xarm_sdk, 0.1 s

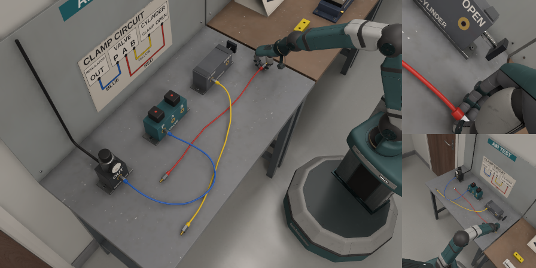R 218 -535 15, -7 -3 -100, 36 -93 0, 10, tips 16 33 124, 21 59 125, 4 59 125. Base. Camera 1037 251 1238, -29 -45 -85, -83 55 -1
arm.set_servo_cartesian([218.5, -534.8, 15.0, 179.8, 4.4, 21.1])
arm.set_gripper_position(92)
arm.move_thumb(16.0, 33.4, 123.8)
arm.move_index(21.3, 58.7, 125.0)
arm.move_middle(4.1, 58.8, 125.4)
base.move(0.0, 0.0, 0.0)

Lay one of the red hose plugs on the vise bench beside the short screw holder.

arm.set_servo_cartesian([215.7, -535.4, 19.9, 179.9, 4.4, 21.2])
arm.set_gripper_position(0)
arm.move_thumb(17.6, 52.3, 116.9)
arm.move_index(20.8, 47.4, 120.9)
arm.move_middle(4.4, 52.0, 122.3)
